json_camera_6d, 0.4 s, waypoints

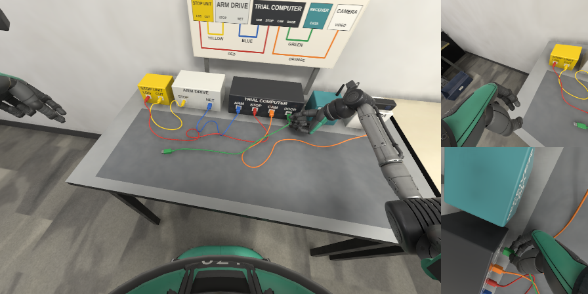R 282 -119 674, -81 -20 55, 33 61 72, 3, tips 18 51 121, 24 72 128, 3 67 126, -10 41 66, -22 39 59. L -400 -78 415, 32 53 78, 69 43 -58, 20, tips 15 -29 124, 24 -64 126, 6 -64 125, -10 -40 66, -21 -39 60. Base. Head 0 49. Camera 526, 0 -59 -80
{"right": {"position": [0.282, -0.119, 0.674], "rotation": [0.480, -0.764, 0.430, 0.329, 0.612, 0.719], "gripper": 0.003, "thumb": [0.018, 0.051, 0.121], "index": [0.024, 0.072, 0.128], "middle": [0.003, 0.067, 0.126], "ring": [-0.010, 0.041, 0.066], "little": [-0.022, 0.039, 0.059]}, "left": {"position": [-0.400, -0.078, 0.415], "rotation": [0.645, -0.729, 0.230, 0.692, 0.430, -0.580], "gripper": 0.020, "thumb": [0.015, -0.029, 0.124], "index": [0.024, -0.064, 0.126], "middle": [0.006, -0.064, 0.125], "ring": [-0.010, -0.040, 0.066], "little": [-0.021, -0.039, 0.060]}, "base": [0.000, 0.000, 0.000], "head": [-0.001, 0.848]}

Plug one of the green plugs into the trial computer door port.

{"right": {"position": [0.284, -0.123, 0.676], "rotation": [0.482, -0.764, 0.429, 0.331, 0.612, 0.718], "gripper": 0.000, "thumb": [0.017, 0.070, 0.110], "index": [0.023, 0.061, 0.126], "middle": [0.004, 0.056, 0.122], "ring": [-0.010, 0.041, 0.066], "little": [-0.021, 0.039, 0.059]}, "left": {"position": [-0.400, -0.078, 0.415], "rotation": [0.645, -0.729, 0.230, 0.692, 0.430, -0.580], "gripper": 0.020, "thumb": [0.015, -0.029, 0.125], "index": [0.024, -0.064, 0.126], "middle": [0.006, -0.064, 0.125], "ring": [-0.010, -0.040, 0.066], "little": [-0.021, -0.039, 0.060]}, "base": [0.000, 0.000, 0.000], "head": [-0.002, 0.847]}
